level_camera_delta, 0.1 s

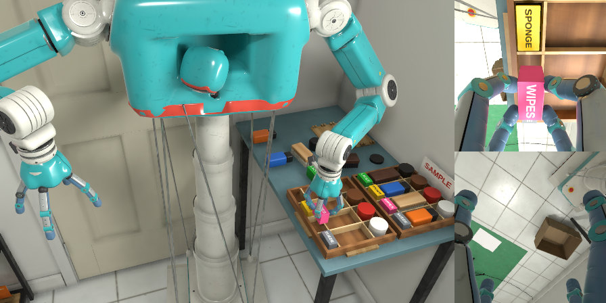R -331 537 527, 0 100 0, 99 0 13, 126, tips 0 -73 123, 72 0 123, 0 72 123, -72 0 123. L 262 771 744, 1 100 0, 47 0 88, 34, tips 0 25 122, 22 0 123, 0 -23 122, -24 0 122. Base. Camera 864, 0 61 79, 100 0 0

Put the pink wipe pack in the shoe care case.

R500500500t500500500i500500500m500500500r500500500 L500502500500500500485t500487494i479498490m499521490r521498491 B500500500
